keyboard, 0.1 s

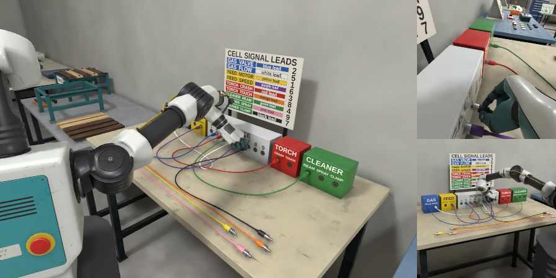R 158 530 1072, 41 87 28, 57 -1 -82, 0, tips 14 38 123, 15 61 125, 7 45 63, -10 43 56, -22 41 51. Base. Camera 587, 0 42 91, 100 -1 0

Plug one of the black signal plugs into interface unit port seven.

> d1 s1 q1
